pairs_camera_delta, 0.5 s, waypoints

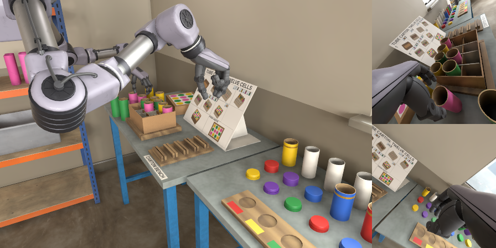R 71 -86 791, 4 91 41, 89 -22 40, 21, tips 15 29 124, 22 65 125, 5 65 125, -11 40 66, -27 37 60. L -249 -181 1563, 4 91 40, -92 -12 37, 65, tips 15 -7 125, 24 -87 125, 5 -87 126, -11 -40 66, -27 -37 60. Base. Camera 1374, -4 -92 -40

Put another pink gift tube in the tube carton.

R: grip=-1 thumb thumb_x=+0 thumb_y=+0 thumb_z=+0 index index_x=+0 index_y=+0 index_z=-1 middle middle_x=+0 middle_y=+0 middle_z=+0 ring ring_x=+0 ring_y=+0 ring_z=+0 little little_x=+0 little_y=+1 little_z=-1 | L: position x=+1 y=+24 z=+10 grip=-21 thumb thumb_x=+0 thumb_y=-12 thumb_z=+0 index index_x=-1 index_y=+12 index_z=+0 middle middle_x=+0 middle_y=+12 middle_z=+0 ring ring_x=+0 ring_y=+0 ring_z=+0 little little_x=+0 little_y=+0 little_z=+0
